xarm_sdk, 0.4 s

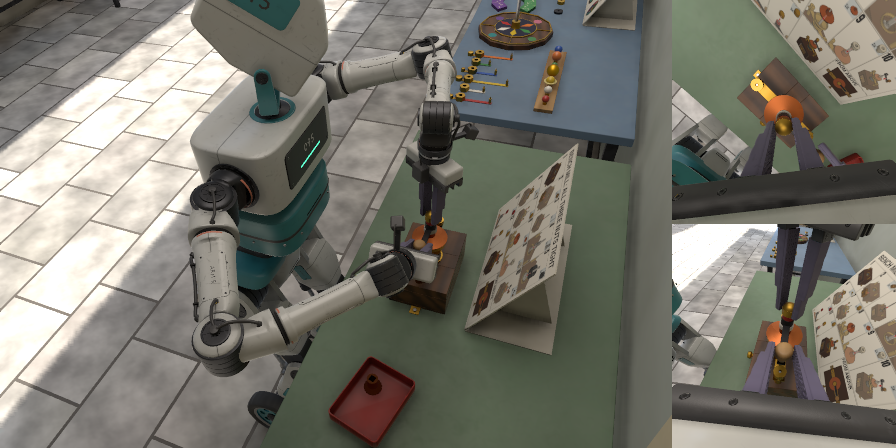R 430 -75 200, -1 82 -57, 100 1 0, 29. L 430 10 223, 0 0 -100, 82 -57 0, 27. Base. Camera 650 -856 1093, -33 62 -71, 92 39 -8
right.set_servo_cartesian([430.2, -75.1, 200.4, -179.9, -55.1, 90.6])
right.set_gripper_position(194)
left.set_servo_cartesian([430.0, 10.1, 222.7, -179.9, 0.1, 55.6])
left.set_gripper_position(178)
base.move(0.0, 0.0, 0.0)

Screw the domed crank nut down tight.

right.set_servo_cartesian([430.2, -75.0, 200.8, -179.9, -55.1, 90.6])
left.set_servo_cartesian([429.6, 10.0, 221.7, -179.8, 0.1, 0.4])
left.set_gripper_position(100)
